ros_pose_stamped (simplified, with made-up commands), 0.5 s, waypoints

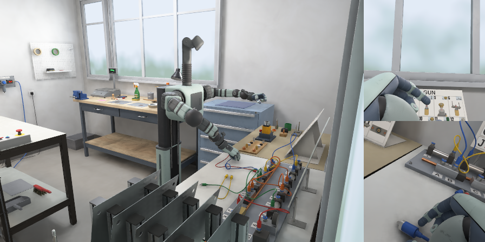R 429 -27 16, 5 47 -88, 99 -11 0, 14, tips 13 21 104, 13 58 105, 5 36 62, -8 34 56. L 448 384 316, 55 -72 -41, -82 -36 -45, 16, tips 13 -19 104, 13 -60 105, 5 -36 62, -8 -33 56. Base. Camera 983 -1405 632, -55 80 -25, 82 57 -1
right_pose: {position: {x: 0.4291, y: -0.0267, z: 0.0156}, orientation: {x: -0.721, y: -0.648, z: -0.181, w: 0.163}}
right_gripper: {position: 0.0139}
right_thumb: {thumb_x: 0.0126, thumb_y: 0.0206, thumb_z: 0.1043}
right_index: {index_x: 0.0131, index_y: 0.0579, index_z: 0.1048}
right_middle: {middle_x: 0.0052, middle_y: 0.0364, middle_z: 0.0621}
right_ring: {ring_x: -0.0083, ring_y: 0.0341, ring_z: 0.0558}
left_pose: {position: {x: 0.4483, y: 0.3835, z: 0.3156}, orientation: {x: 0.632, y: -0.554, z: 0.531, w: 0.108}}
left_gripper: {position: 0.0162}
left_thumb: {thumb_x: 0.0128, thumb_y: -0.0192, thumb_z: 0.1042}
left_index: {index_x: 0.0130, index_y: -0.0595, index_z: 0.1053}
left_middle: {middle_x: 0.0052, middle_y: -0.0364, middle_z: 0.0623}
left_ring: {ring_x: -0.0083, ring_y: -0.0334, ring_z: 0.0558}
base: {forward: 0.0000, left: 0.0000, turn_left: 0.000}

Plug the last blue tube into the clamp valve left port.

right_pose: {position: {x: 0.4290, y: -0.0192, z: 0.0160}, orientation: {x: -0.778, y: -0.585, z: -0.183, w: 0.137}}
right_gripper: {position: 0.0135}
right_thumb: {thumb_x: 0.0129, thumb_y: 0.0214, thumb_z: 0.1047}
right_index: {index_x: 0.0125, index_y: 0.0589, index_z: 0.1052}
right_middle: {middle_x: 0.0051, middle_y: 0.0365, middle_z: 0.0614}
right_ring: {ring_x: -0.0083, ring_y: 0.0342, ring_z: 0.0558}
left_pose: {position: {x: 0.4485, y: 0.3832, z: 0.3155}, orientation: {x: 0.632, y: -0.557, z: 0.528, w: 0.104}}
left_gripper: {position: 0.0173}
left_thumb: {thumb_x: 0.0130, thumb_y: -0.0192, thumb_z: 0.1042}
left_index: {index_x: 0.0129, index_y: -0.0596, index_z: 0.1053}
left_middle: {middle_x: 0.0052, middle_y: -0.0365, middle_z: 0.0619}
left_ring: {ring_x: -0.0083, ring_y: -0.0333, ring_z: 0.0558}
base: {forward: 0.0000, left: -0.0004, turn_left: 0.000}
